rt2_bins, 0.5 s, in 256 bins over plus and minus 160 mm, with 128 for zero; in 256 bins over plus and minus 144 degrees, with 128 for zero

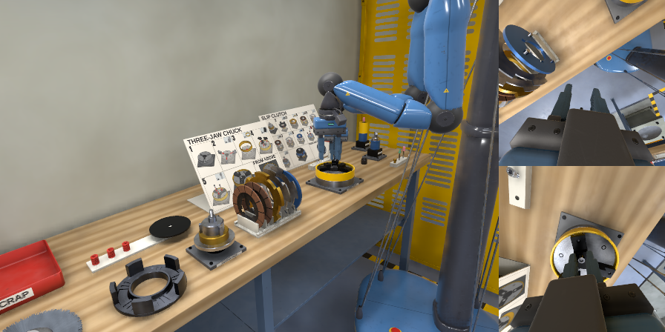R 367 -95 110, 0 0 -100, -100 -8 0, 19. L 340 229 218, 1 0 -100, -93 -36 -1, 38. Base. Camera 166 1216 533, 40 -86 -33, -91 -40 -7

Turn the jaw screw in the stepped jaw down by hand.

0 129 128 128 128 128 185 203 128 128 128 128 128 128 152 128 128 128
